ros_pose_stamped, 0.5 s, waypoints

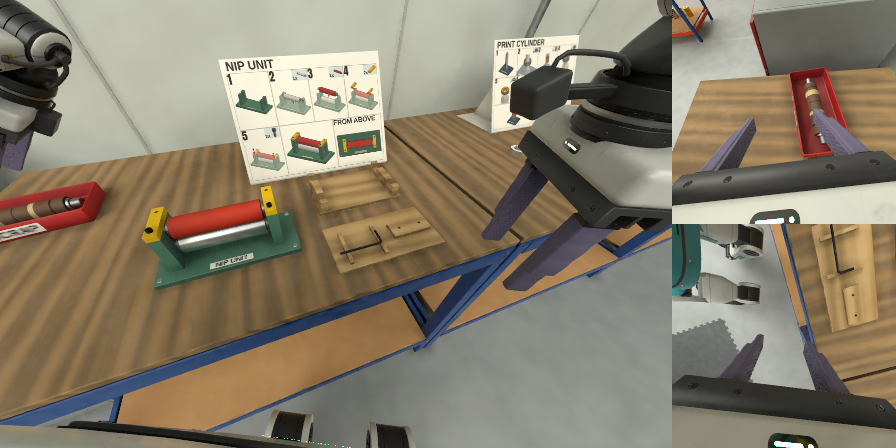R 350 -199 134, 0 0 -100, 100 -2 0, 70. L 423 633 150, -36 60 -71, 86 51 0, 100. Base. Head 6 46. Camera 150 8 375, 69 7 -72, 10 -100 0
right_pose: {position: {x: 0.3499, y: -0.1986, z: 0.1337}, orientation: {x: 0.714, y: 0.700, z: 0.000, w: 0.001}}
right_gripper: {position: 0.0695}
left_pose: {position: {x: 0.4234, y: 0.6331, z: 0.1503}, orientation: {x: -0.456, y: -0.805, z: -0.188, w: 0.330}}
left_gripper: {position: 0.0997}
base: {forward: 0.0000, left: 0.0000, turn_left: 0.000}
head: {pan: 0.098, tilt: 0.798}

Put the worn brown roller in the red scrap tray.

finished: true
